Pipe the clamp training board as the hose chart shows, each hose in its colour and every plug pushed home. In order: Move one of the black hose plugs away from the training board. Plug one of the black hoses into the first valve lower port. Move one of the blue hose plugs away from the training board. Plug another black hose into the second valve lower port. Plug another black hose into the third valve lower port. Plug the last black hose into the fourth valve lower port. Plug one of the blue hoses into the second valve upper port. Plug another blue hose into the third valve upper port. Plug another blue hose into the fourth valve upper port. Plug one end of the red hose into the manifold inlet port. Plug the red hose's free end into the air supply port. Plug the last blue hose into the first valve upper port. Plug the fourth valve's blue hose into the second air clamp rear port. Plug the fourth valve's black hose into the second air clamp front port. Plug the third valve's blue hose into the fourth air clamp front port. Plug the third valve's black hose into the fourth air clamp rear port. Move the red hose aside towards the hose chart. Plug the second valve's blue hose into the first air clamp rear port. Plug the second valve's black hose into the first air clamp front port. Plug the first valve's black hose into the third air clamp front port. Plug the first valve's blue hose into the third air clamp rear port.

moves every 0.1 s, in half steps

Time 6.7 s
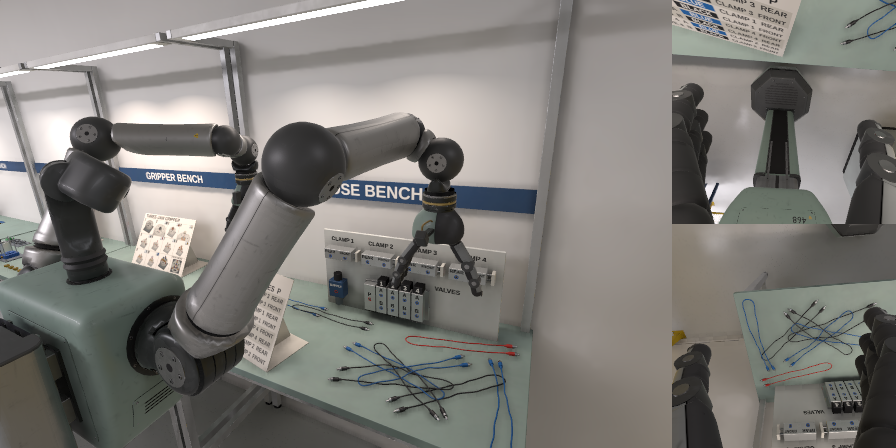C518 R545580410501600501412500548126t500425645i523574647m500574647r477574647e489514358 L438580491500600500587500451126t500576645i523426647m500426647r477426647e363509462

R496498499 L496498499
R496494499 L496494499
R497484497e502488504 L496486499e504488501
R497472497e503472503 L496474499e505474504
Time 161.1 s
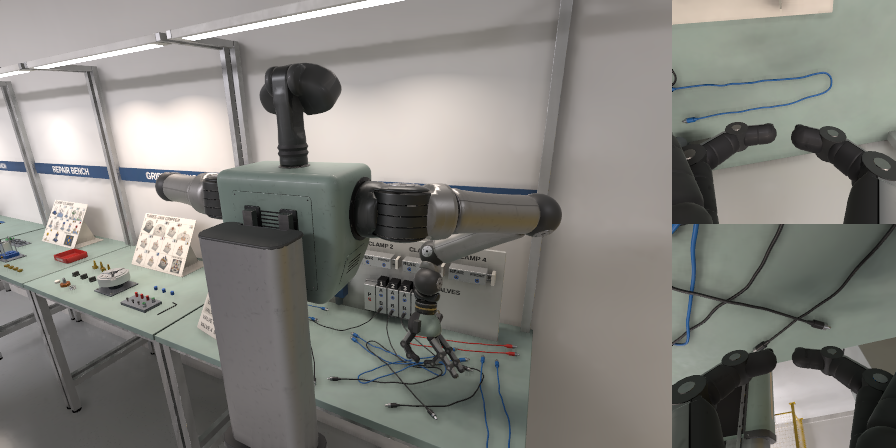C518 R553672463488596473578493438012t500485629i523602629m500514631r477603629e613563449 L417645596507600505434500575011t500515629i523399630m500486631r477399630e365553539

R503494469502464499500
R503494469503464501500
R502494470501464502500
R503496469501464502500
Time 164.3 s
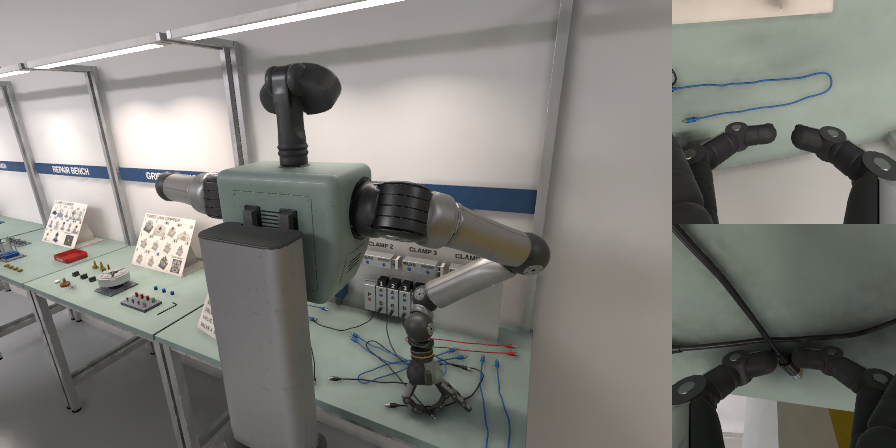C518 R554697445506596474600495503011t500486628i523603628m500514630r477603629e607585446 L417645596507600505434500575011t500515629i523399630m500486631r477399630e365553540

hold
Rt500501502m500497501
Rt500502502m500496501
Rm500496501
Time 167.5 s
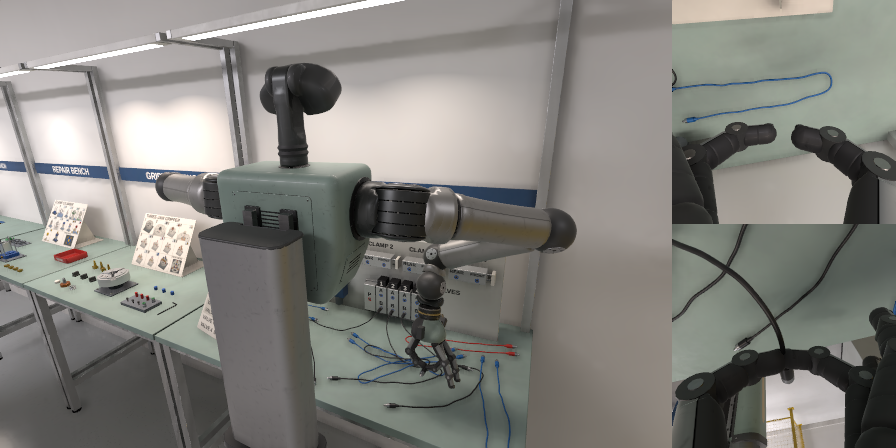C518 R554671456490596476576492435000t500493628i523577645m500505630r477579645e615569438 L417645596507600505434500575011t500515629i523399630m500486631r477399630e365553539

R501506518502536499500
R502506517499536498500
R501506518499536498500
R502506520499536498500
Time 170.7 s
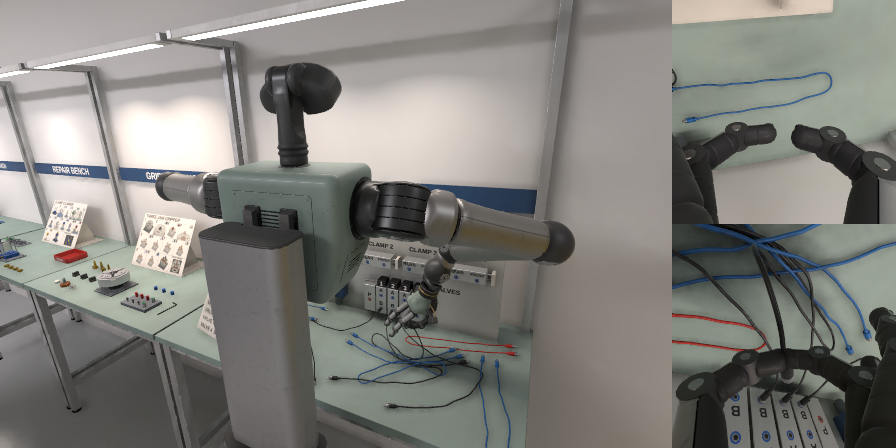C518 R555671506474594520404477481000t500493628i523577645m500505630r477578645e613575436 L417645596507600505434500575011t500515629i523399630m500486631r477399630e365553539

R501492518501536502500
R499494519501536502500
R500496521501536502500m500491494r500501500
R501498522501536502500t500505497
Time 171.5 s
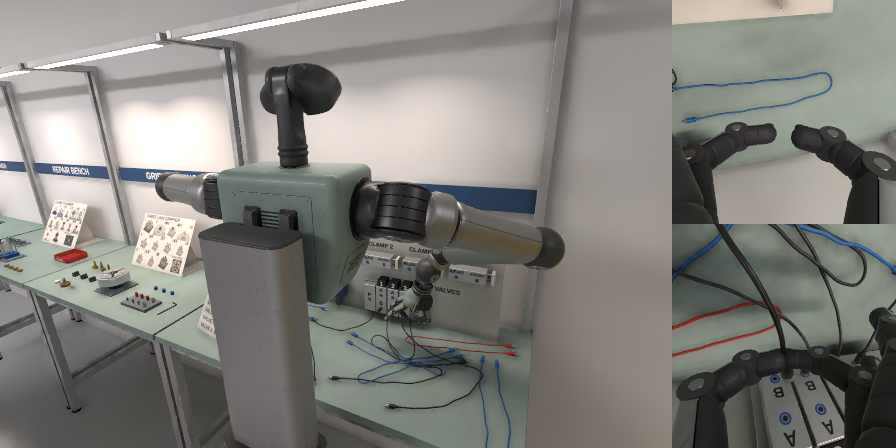C518 R557674519486594532409475533000t500493628i523577645m500505631r477578645e611580440 L417645596507600505434500575011t500515629i523399630m500486631r477399630e365553539

R518546538503512501500t500507496m500488492r500499500
R517544532t500505497m500490493
R514532522t500507496m500488492
R508518511t500505497m500490494
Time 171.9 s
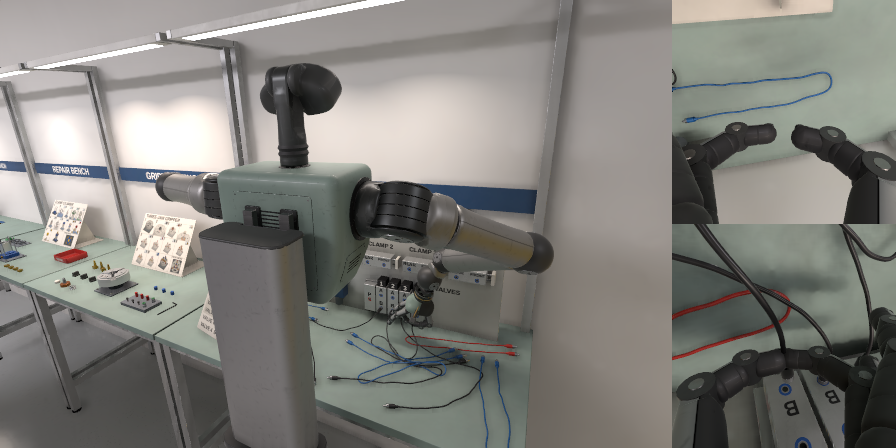C518 R560683526486593533410474536000t500493628i523577645m500505631r477577645e608584444 L417645596507600505434500575011t500515629i523399630m500486631r477399630e365553539

Rm500491494
R501500497
hold
R501498497500502500500
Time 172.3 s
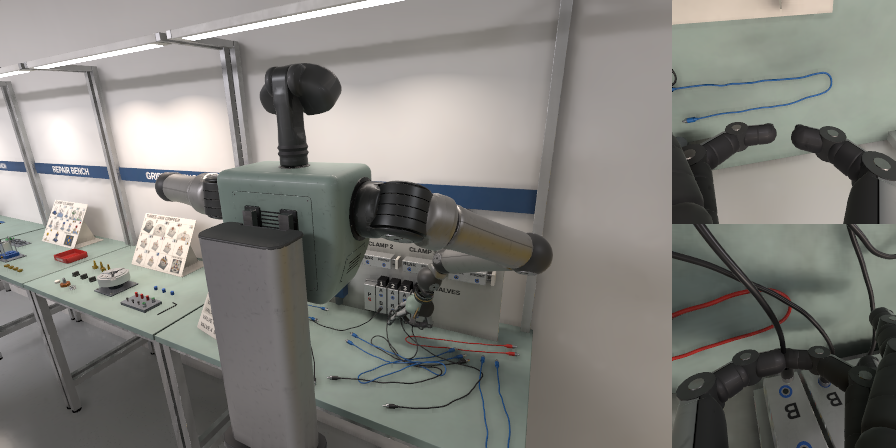C518 R560683526487593533410474536000t500493628i523577645m500505631r477577645e608585444 L417645596507600505434500575011t500515629i523399630m500486631r477399630e365553539

R501498497
R501498497500500500500r500501500
R502498499
R506498503
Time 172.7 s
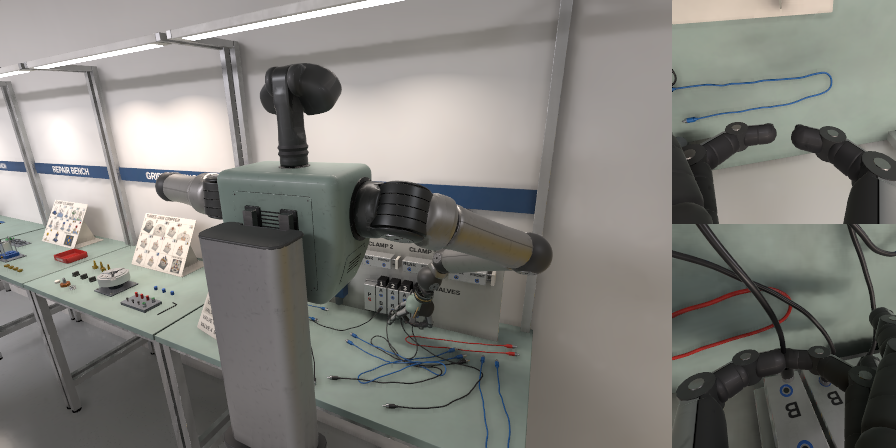C518 R561683526487593533410474536000t500493628i523577645m500505631r477578645e608585445 L417645596507600505434500575011t500515629i523399630m500486631r477399630e365553539

R509498509
R512496509
R510498510
R507502510
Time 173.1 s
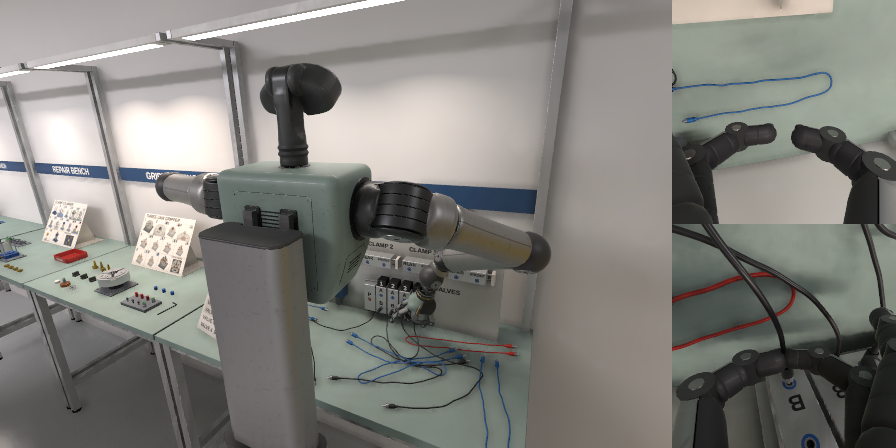C518 R563683529487593533410474536000t500493628i523577645m500505631r477578645e607585446 L417645596507600505434500575011t500515629i523399630m500486631r477399630e365553539

R506504511
R504500511
R506498511
Rt500506497m500489493
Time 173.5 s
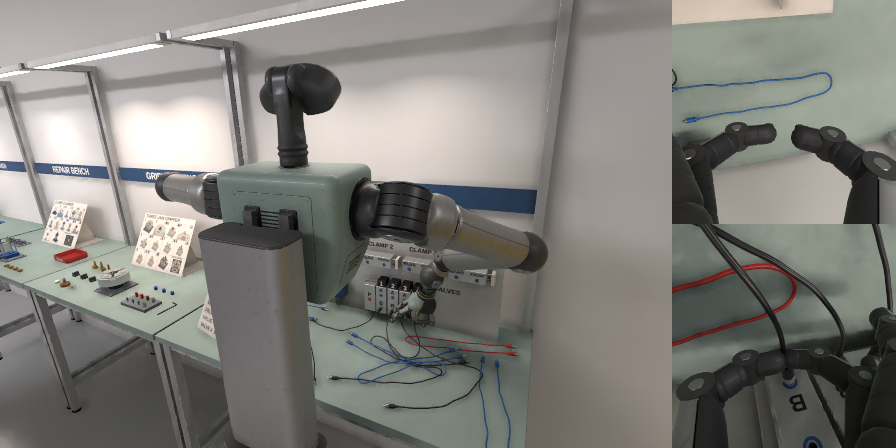C518 R564684531486593533410474536000t500493628i523577645m500505631r477578645e607585447 L417645596507600505434500575011t500515629i523399630m500486631r477399630e365553539

Rt500507496m500487492
Rt500508495m500485490
Rt500509494m500484488
Rt500510493m500482487
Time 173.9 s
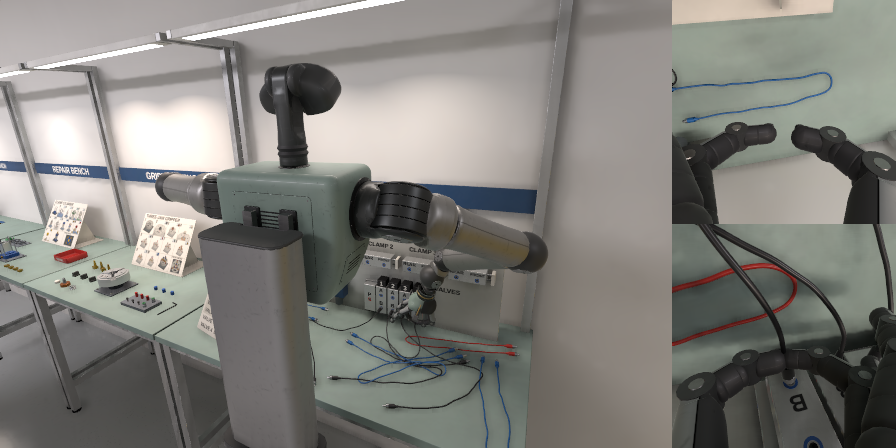C518 R564684531486593533410474536000t500493628i523577645m500505630r477578645e607585447 L417645596507600505434500575011t500515629i523399630m500486631r477399630e365553540

R502494508t500511493m500481486
R499494510
R498492513
R499492514
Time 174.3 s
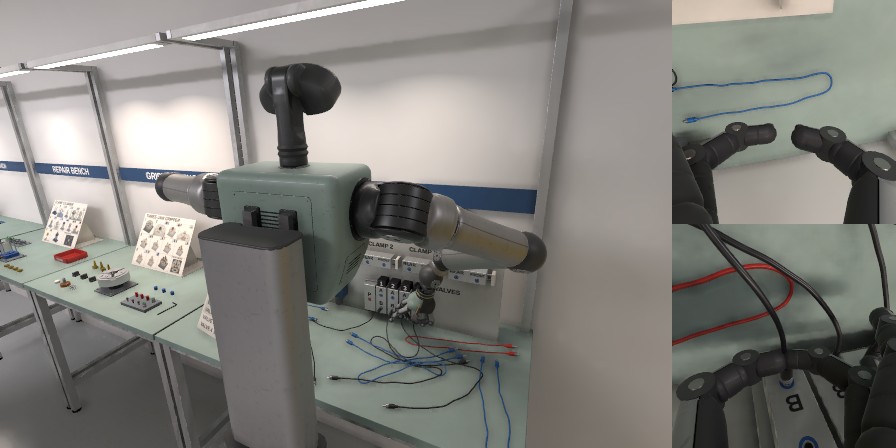C518 R563683531487594533410474536000t500493628i523577645m500504630r477578645e606585448 L417645596507600505434500575011t500515629i523399630m500486631r477399630e365553540

R504494520
R509494525
R513492527
R514492531
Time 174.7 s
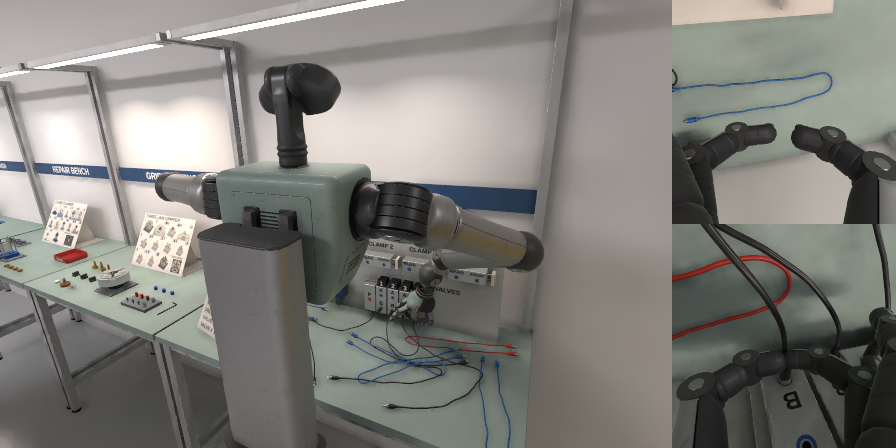C518 R563683533486594532410474536000t500493628i523577645m500505630r477578645e606585450 L417645595507600506434500575011t500515629i523399630m500486631r477399630e365553540

R515494528
R516492530
hold
hold
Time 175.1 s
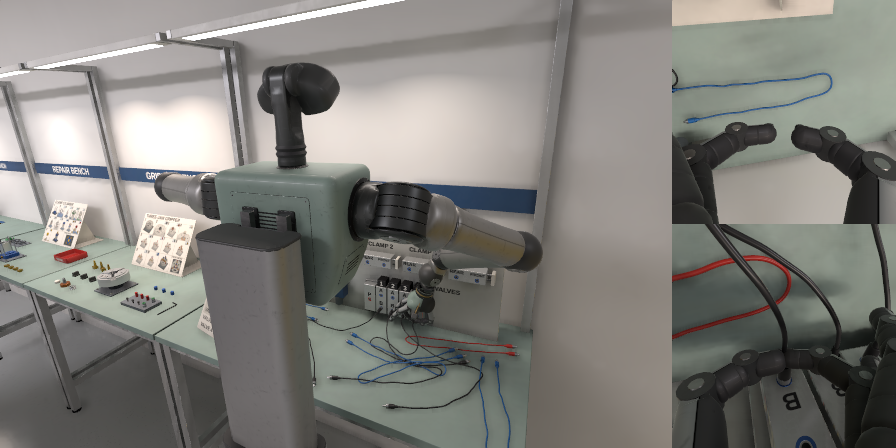C518 R563684533486594532410474536000t500493628i523577645m500505630r477578645e605586450 L416645595507600506434500575011t500515629i523399630m500486631r477399630e366553540

hold
hold
hold
hold
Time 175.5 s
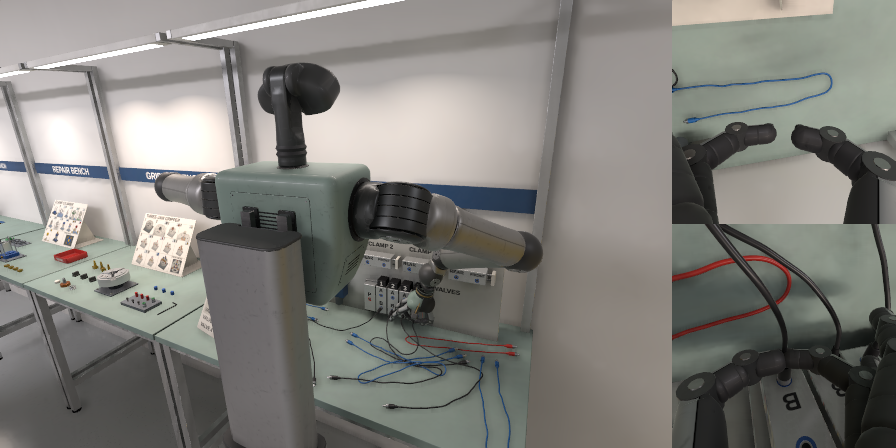C518 R563684533486594532410474536000t500493628i523577645m500505631r477578645e605586450 L416645595507600506434500575011t500515629i523399630m500486631r477399630e366553540

hold
hold
hold
hold
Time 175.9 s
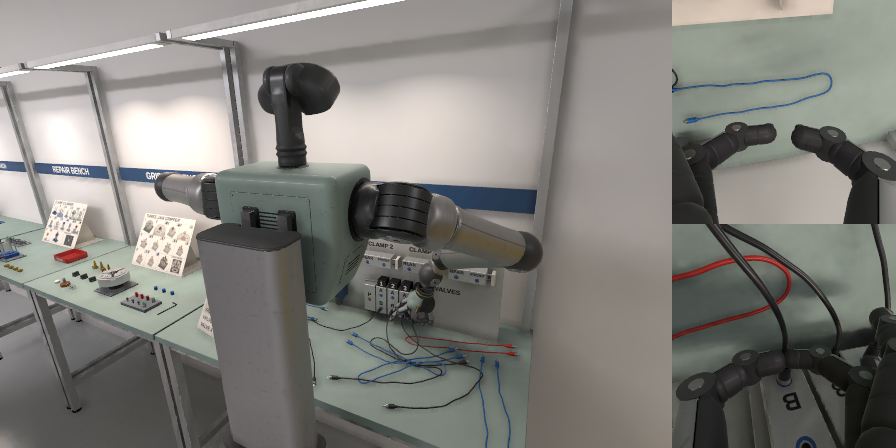C518 R563684533486594532410474536000t500493628i523577645m500505631r477578645e605586450 L416645595507600506434500575011t500515629i523399630m500486631r477399630e366553540

hold
hold
hold
hold
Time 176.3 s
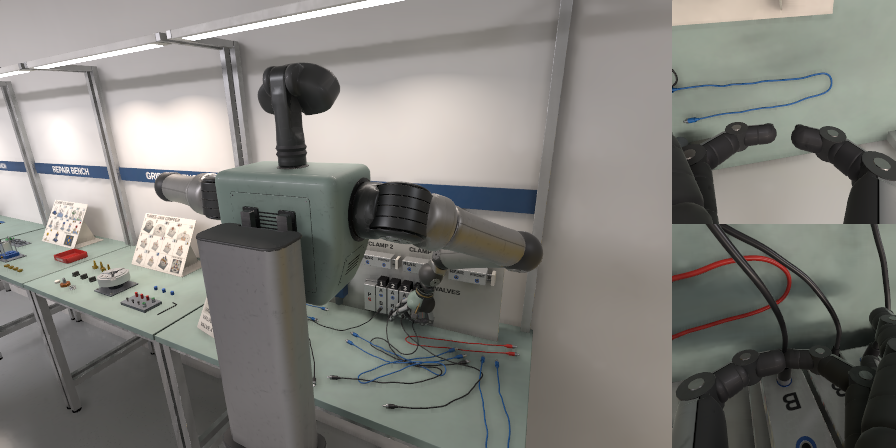C518 R563684533486594532410474536000t500493628i523577645m500505631r477578645e605586450 L416645595507600506434500575011t500515629i523399630m500486631r477399630e366553540

hold
hold
hold
hold
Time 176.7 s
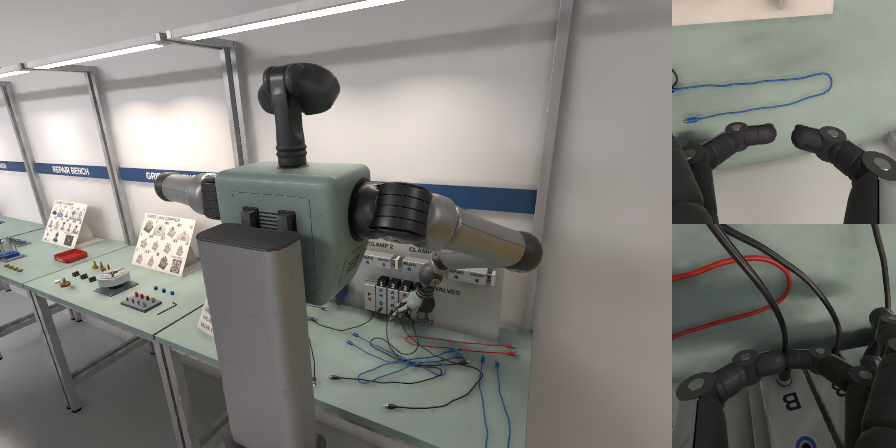C518 R563684533486594532410474536000t500493628i523577645m500505631r477578645e605586450 L416645595507600506434500575011t500515629i523399630m500486631r477399630e366553540

hold
hold
hold
hold
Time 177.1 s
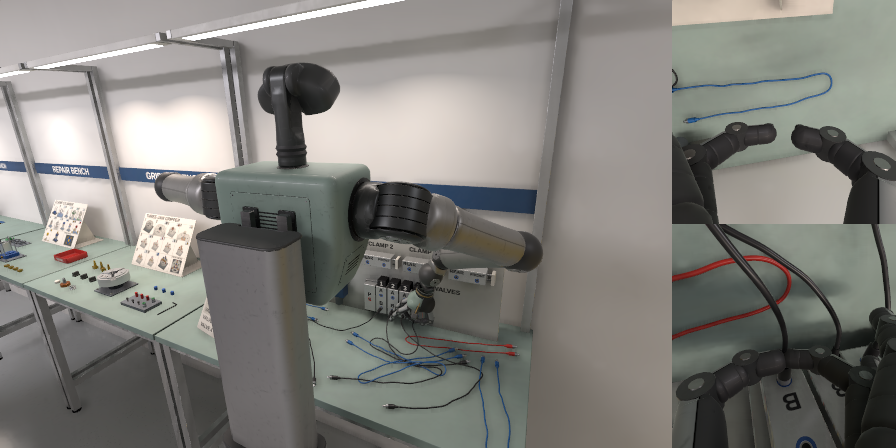C518 R563684533486594532410474536000t500493628i523577645m500505631r477578645e605586450 L416645595507600506434500575011t500515629i523399630m500486631r477399630e366553540

hold
hold
hold
hold
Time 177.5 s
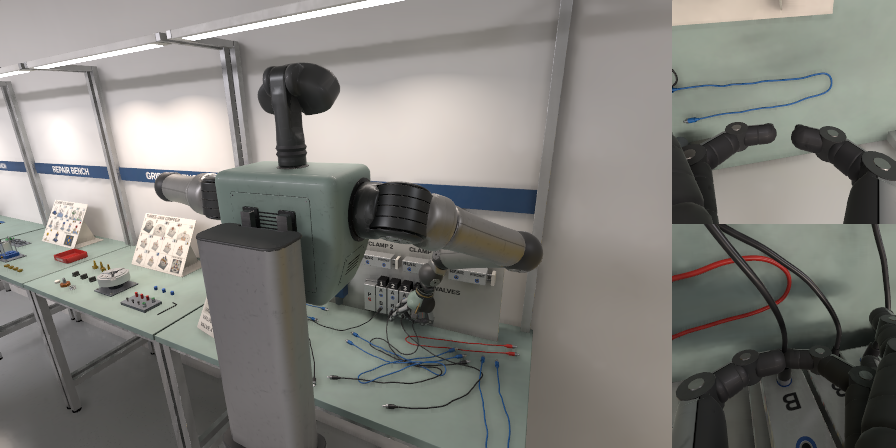C518 R563684533486594532410474536000t500493628i523577645m500505630r477578645e605586450 L416645595507600506434500575011t500515629i523399630m500486631r477399630e366553540

hold
hold
hold
hold
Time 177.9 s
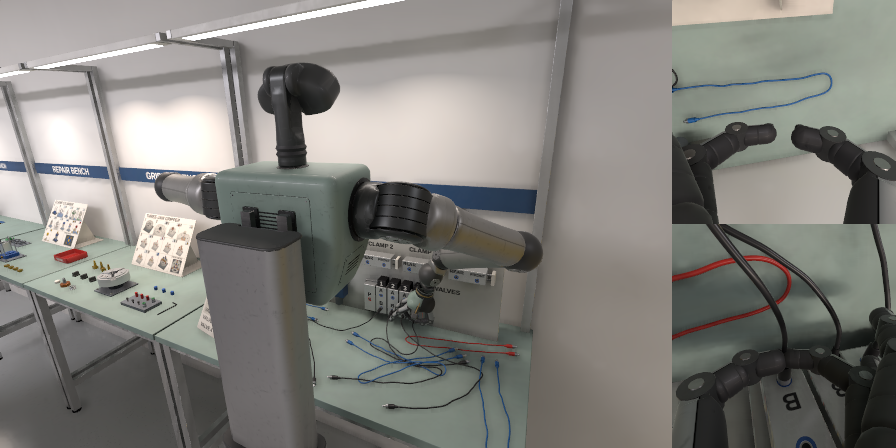C518 R563684533486594532410474536000t500493628i523577645m500505630r477578645e605586450 L416645595507600506434500575011t500515629i523399630m500486631r477399630e366553540

hold
hold
hold
hold
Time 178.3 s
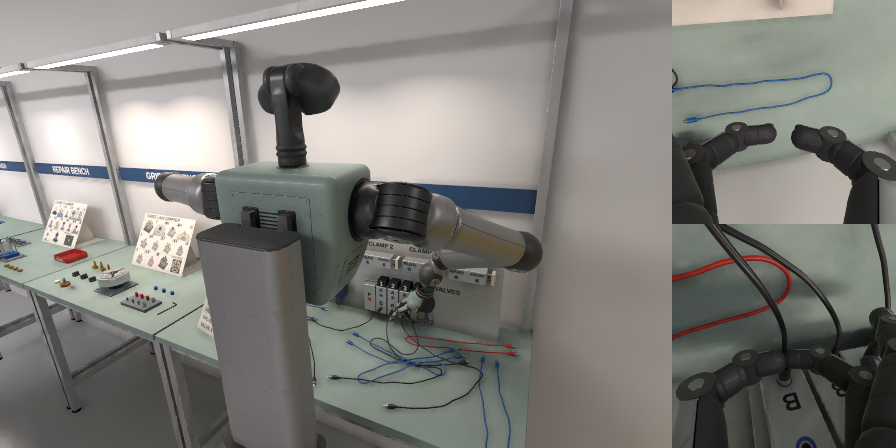C518 R563684533486594532410474536000t500493628i523577645m500505630r477578645e605586450 L416645595507600506434500575011t500515629i523399630m500486631r477399630e366553540

hold
hold
hold
hold
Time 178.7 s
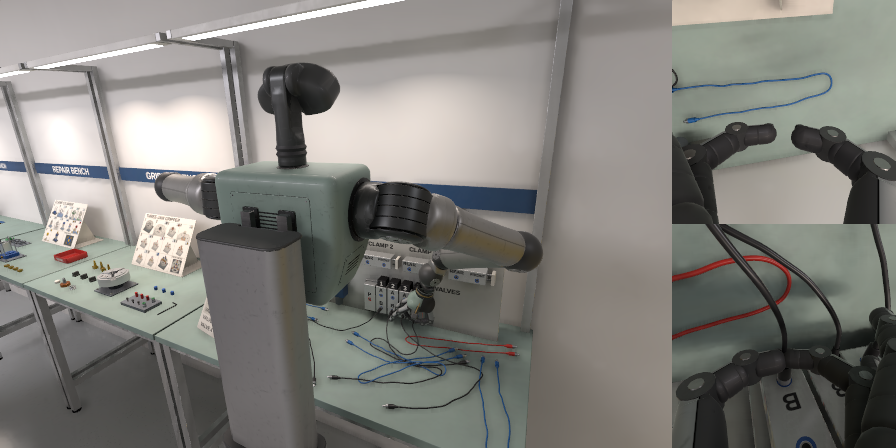C518 R563684533486594532410474536000t500493628i523577645m500505630r477578645e605586450 L416645595507600506434500575011t500515629i523399630m500486631r477399630e366553540

hold
hold
hold
hold
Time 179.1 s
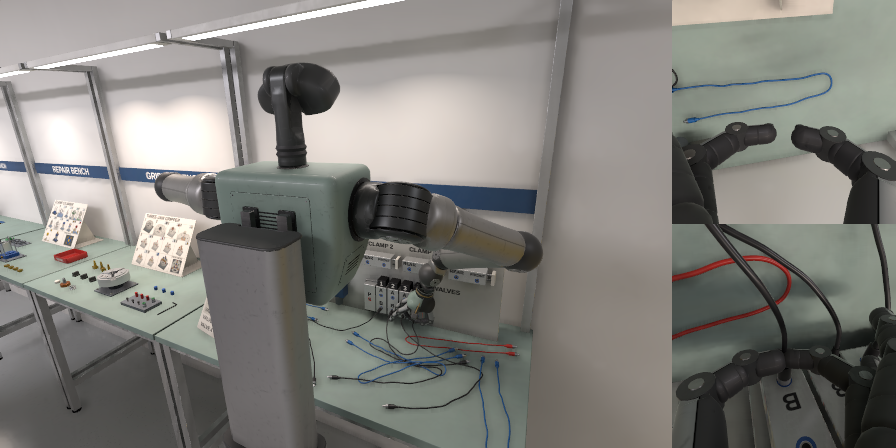C518 R563684533486594532410474536000t500493628i523577645m500505630r477578645e605586450 L416645595507600506434500575011t500515629i523399630m500486631r477399630e366553540

hold
hold
hold
hold
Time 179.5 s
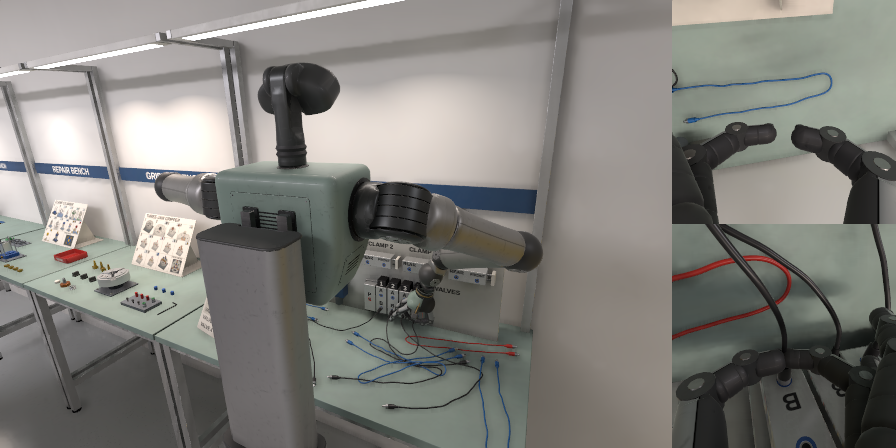C518 R563684533486594532410474536000t500493628i523577645m500505630r477578645e605586450 L416645595507600506434500575011t500515629i523399630m500486631r477399630e366553540

hold
hold
hold
hold
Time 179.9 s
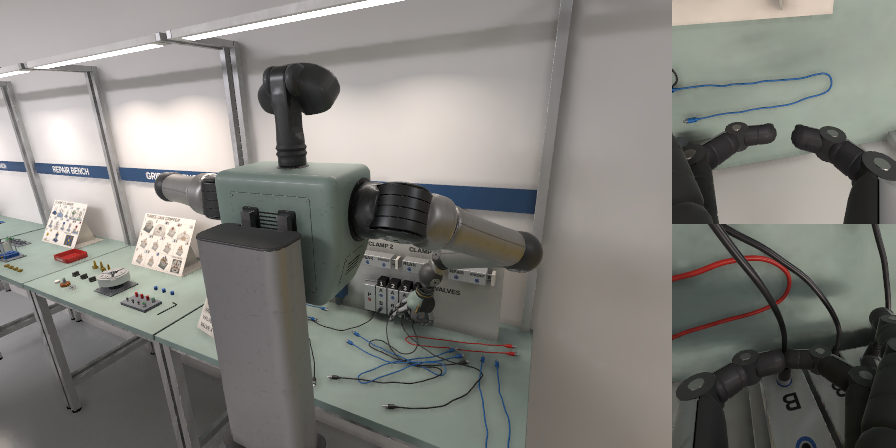C518 R563684533486594532410474536000t500493628i523577645m500505630r477578645e605586450 L416645595507600506434500575011t500515629i523399630m500486631r477399630e366553540

hold
hold
hold
hold
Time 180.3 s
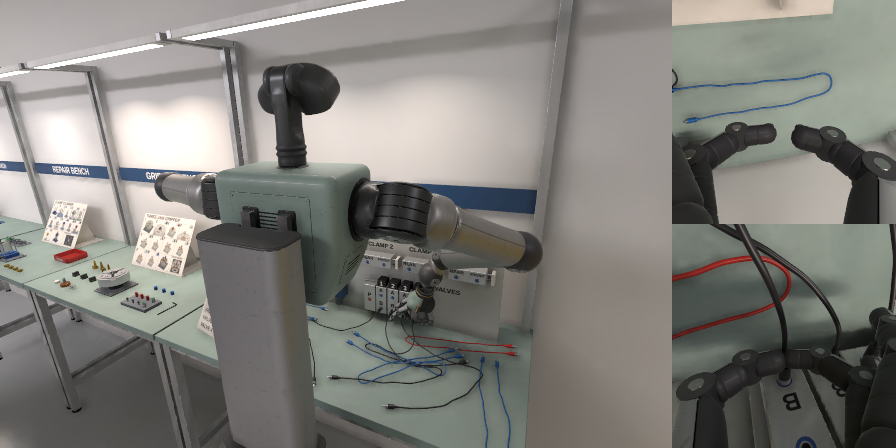C518 R563684533486594532410474536000t500493628i523577645m500505630r477578645e605586450 L416645595507600506434500575011t500515629i523399630m500486631r477399630e366553540

hold
hold
hold
hold
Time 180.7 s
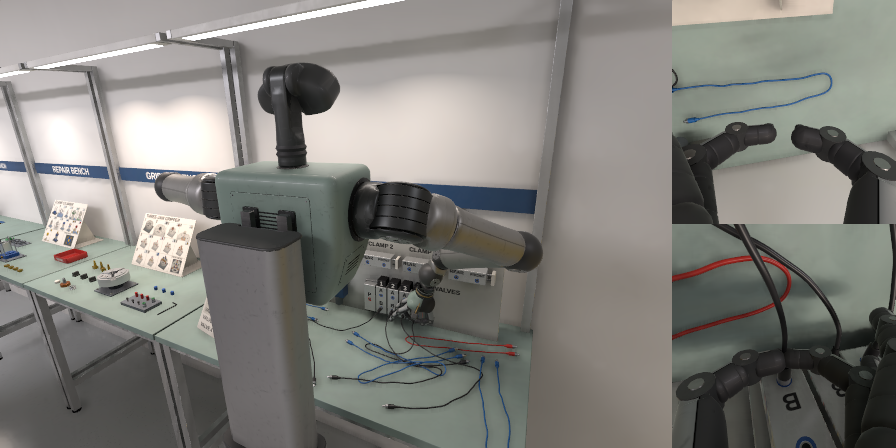C518 R563684533486594532410474536000t500493628i523577645m500505630r477578645e605586450 L416645595507600506434500575011t500515629i523399630m500486631r477399630e366553540

hold
hold
hold
hold
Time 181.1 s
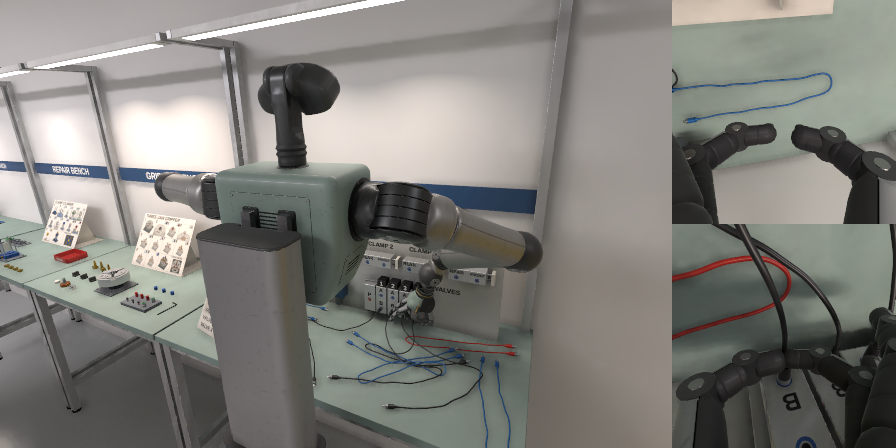C518 R563684533486594532410474536000t500493628i523577645m500505630r477578645e605586450 L416645595507600506434500575011t500515629i523399630m500486631r477399630e366553540

hold
hold
hold
hold
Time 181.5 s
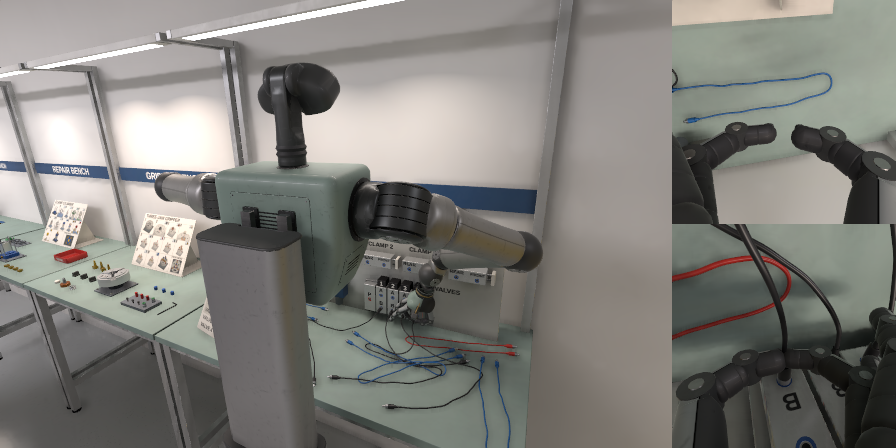C518 R563684533486594532410474536000t500493628i523577645m500505630r477578645e605586450 L416645595507600506434500575011t500515629i523399630m500486631r477399630e366553540

hold
hold
hold
hold
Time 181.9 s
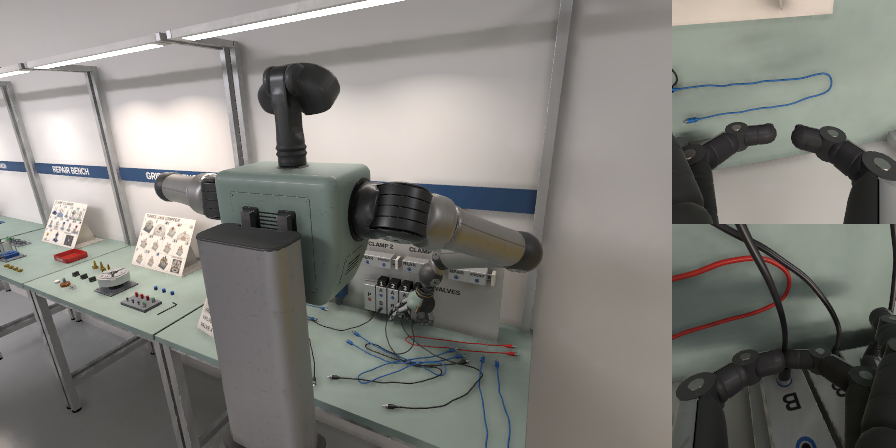C518 R563684533486594532410474536000t500493628i523577645m500505630r477578645e605586450 L416645595507600506434500575011t500515629i523399630m500486631r477399630e366553540

hold
hold
hold
hold
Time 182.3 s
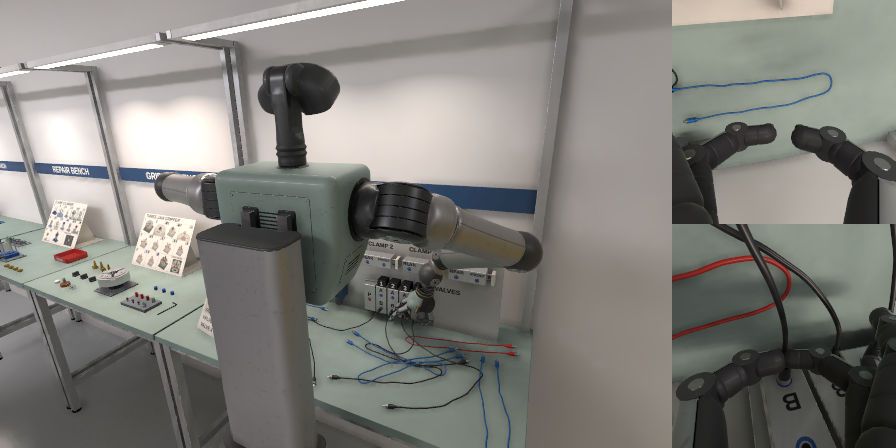C518 R563684533486594532410474536000t500493628i523577645m500505630r477578645e605586450 L416645595507600506434500575011t500515629i523399630m500486631r477399630e366553540

R509492513
R502490499i500501500m500481487e506490494
R500494496t500507494i500507497m500487490r500506497
Rt500499498i500516491m500498496r500514492
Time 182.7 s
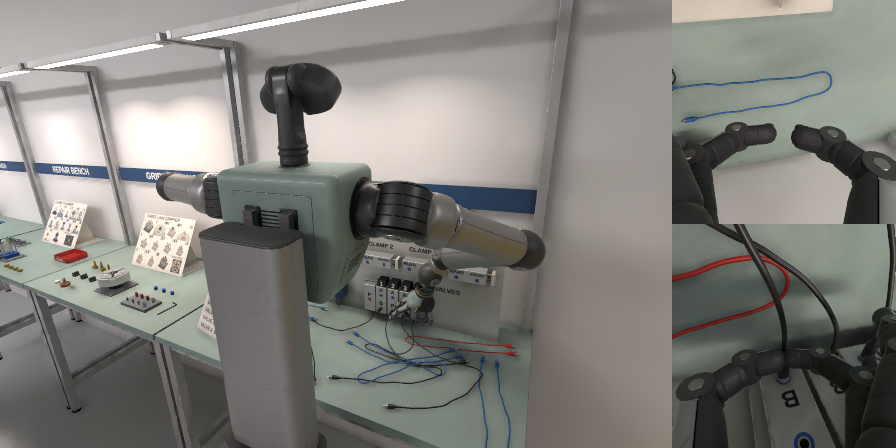C518 R563683533487593533410474536000t500492629i523581644m500506631r477581644e606584449 L417645596507600505434500575011t500515629i523399630m500486631r477399630e365553540

Rt500494500i500519488m500507499r500518489
Rt500493500i500517488m500508500r500517489
Rt500493501i500512491m500508501r500513490
Rt500494501m500504501
